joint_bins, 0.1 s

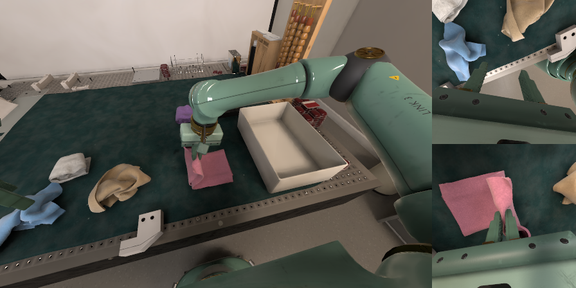R joints 107 24 -102 106 117 -78 -80, 457 -17 906, -1 23 -97, -3 97 23, 7. L joints 94 82 -68 128 145 -128 55, 373 359 999, 0 0 -100, -62 -78 0, 60. Torso joints 260. Base. Camera 174 -17 1291, 63 -15 -76, -22 -97 0

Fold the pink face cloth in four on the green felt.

124 137 129 132 124 132 122 12 128 128 128 128 128 128 128 138 128 128 128 128
